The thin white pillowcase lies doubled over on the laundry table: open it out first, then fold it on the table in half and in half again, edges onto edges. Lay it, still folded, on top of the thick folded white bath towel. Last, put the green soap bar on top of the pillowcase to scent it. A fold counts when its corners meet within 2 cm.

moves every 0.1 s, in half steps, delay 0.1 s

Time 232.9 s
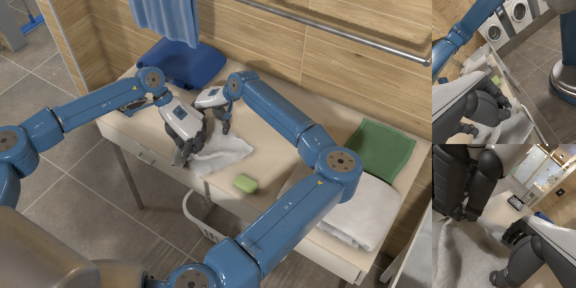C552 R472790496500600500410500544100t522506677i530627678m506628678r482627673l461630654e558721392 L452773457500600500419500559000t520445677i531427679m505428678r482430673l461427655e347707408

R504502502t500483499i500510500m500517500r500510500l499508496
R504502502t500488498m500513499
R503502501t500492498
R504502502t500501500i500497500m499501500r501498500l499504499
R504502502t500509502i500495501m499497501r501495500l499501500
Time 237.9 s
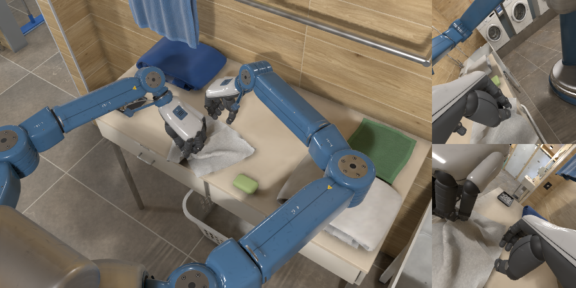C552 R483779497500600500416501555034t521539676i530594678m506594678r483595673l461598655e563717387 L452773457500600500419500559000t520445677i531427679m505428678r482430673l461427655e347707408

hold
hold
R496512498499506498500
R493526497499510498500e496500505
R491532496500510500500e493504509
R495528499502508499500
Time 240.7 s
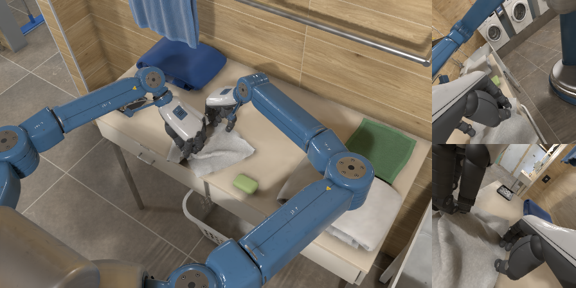C552 R482790497501600500421501561031t521540677i530593678m506593678r483592673l461596656e563720386 L452773457500600500419500559000t520445677i531427679m505428678r482430673l461427655e347707408

R501504497t500504500i500496500m500495500r500495500l500494500
Rt500504500i500496500m500495500r500495500l500494500
Rt500504500i500496500m500495500r500495500l500494500
Rt500504500i500496500m500495500r500495500l500494499
R498506497t500504500i500496500m500495500r500495500l500494499
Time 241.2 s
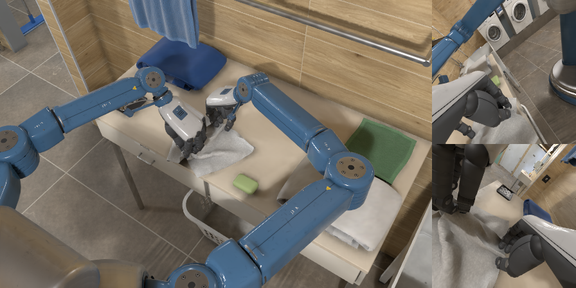C552 R482789497501600500421501561018t521546677i530586678m506586678r483584673l461586656e563720386 L452773457500600500419500559000t520445677i531427679m505428678r482430673l461427655e347707408

Rt500504500i500496500m500495500r500495500l500494500
R500504496t500505500i500496500m500495500r500495500
Rt500505500i500496500m500495500r500495500l501495500
Rt500505500i500496500m500495500r500495500l501494500
Rt500505500i500496500m500495500r500495500l500494500
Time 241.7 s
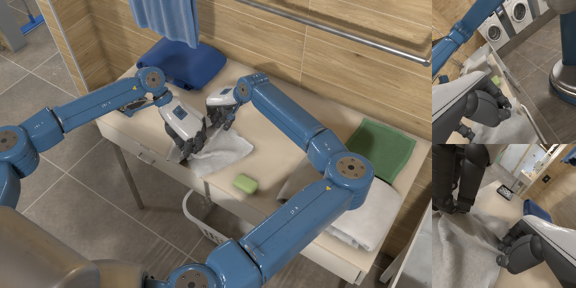C552 R482789497501600500421501561006t521552677i530580678m506578678r483577673l461577655e563720386 L452773457500600500419500559000t520445677i531427679m505428678r482430673l461427655e347707408

Rt500506500i500495500m500495500r500495500
Rt500506500i500495500m500494500r500496500
R498506497t500506500i500495500m500494500
Rt500502499i500494499
R500506496t501509497i500495498m500496498
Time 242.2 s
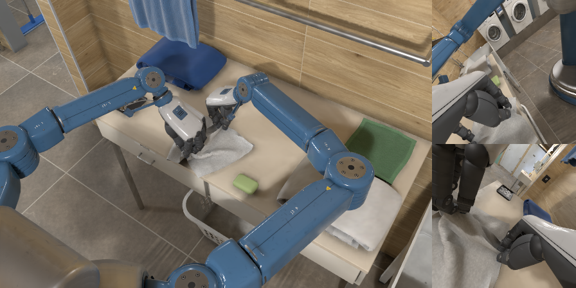C552 R482789497501600500421501561000t521555678i530575679m505572679r483570673l461573655e563719386 L452773457500600500419500559000t520445677i531427679m505428678r482430673l461427655e347707408

Rt502521493i499490496m501493496
Rt503532488i499485494m501491495
R500504496t504535486i498483493m501490495
hold
hold
Rt504534487
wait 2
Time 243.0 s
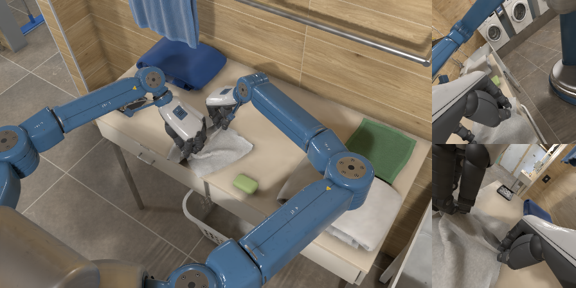C552 R482789497501600500421501561000t520557678i529575679m505572679r483570673l461573655e563719386 L452773457500600500419500559000t520445677i531427679m505428678r482430673l461427655e347707408

hold
L498498497
R499506498
hold
hold
R500504496
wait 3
R501486497502500503500 L497492495
R503464501506498506500 L495484496499500498500
R504444502507498508500 L495474499498500497500
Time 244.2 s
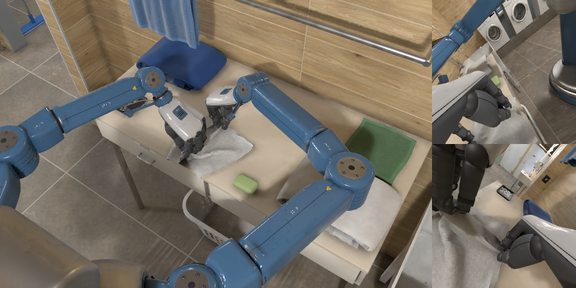C552 R482788497499600501421499561000t520557678i529575679m505572679r483570673l461573655e564719385 L452772457500600500419500559000t520445677i531427679m505428678r482430673l461427655e347707408

R502432503506498510500 L493464500497500495500
R501430506506498510500 L492458502497500495500
R502432511508498509500 L491454508494502494500
R501434513511498514500e502492499 L490452515492502491500
R499434517514500520500 L488454519490500487500
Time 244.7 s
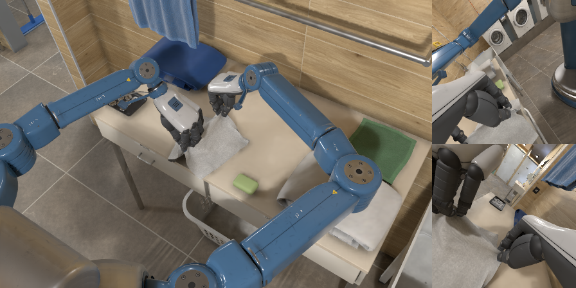C552 R483770500490599508420487558000t520557678i529575679m505572679r483570673l461573655e567717382 L451762458506600496420507559000t520445677i531427679m505428678r482430673l461427655e346704408

R500438519517500525500 L485454521488500484500
R495440519520500530500 L483454526486500480500
R493442520521500532500 L482454529484500481500
R493444520522500529500 L481458527484500481500
R495452519518500526500 L484464524488500484500
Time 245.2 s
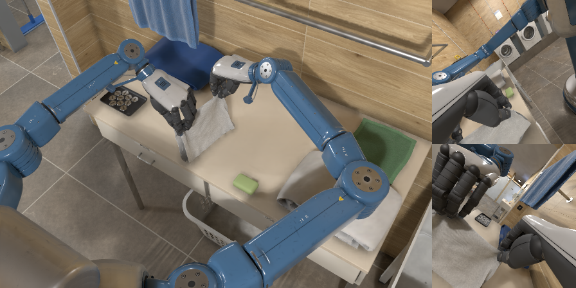C552 R481753507466591525426458553000t520557678i529575679m505572679r483570673l461573655e570720378 L448749465523596483423528557000t520444677i531427679m505428678r482430673l461427655e351707408

R495460515515500521500 L487472517490500487500
R495476508510500513500 L491482505494500494500
hold
L499498494
hold
